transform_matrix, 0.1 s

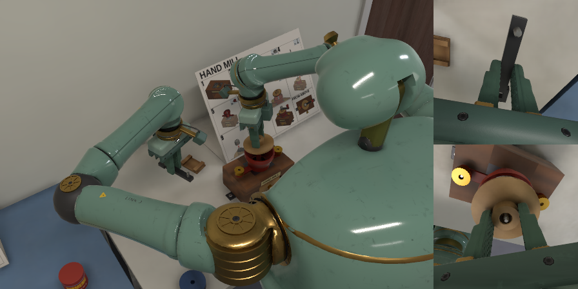R 454 -30 971, -11 -10 -99, 68 -73 0, 31. L 480 207 954, 0 0 -100, -44 90 -1, 14. Base. Camera -238 424 1731, 66 -31 -69, -45 -89 -2
right matrix: 0.727 0.679 -0.108 0.454 0.671 -0.734 -0.102 -0.030 -0.148 0.002 -0.989 0.971; gripper: 0.031
left matrix: -0.897 -0.442 0.004 0.480 -0.442 0.897 -0.004 0.207 -0.002 -0.005 -1.000 0.954; gripper: 0.014
base: 0.000 0.000 0.000

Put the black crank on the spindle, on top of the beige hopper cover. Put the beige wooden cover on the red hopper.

right matrix: 0.734 0.679 -0.028 0.450 0.679 -0.734 -0.023 -0.033 -0.036 -0.002 -0.999 0.965; gripper: 0.000
left matrix: -0.897 -0.442 0.006 0.480 -0.442 0.897 -0.003 0.207 -0.004 -0.005 -1.000 0.954; gripper: 0.000
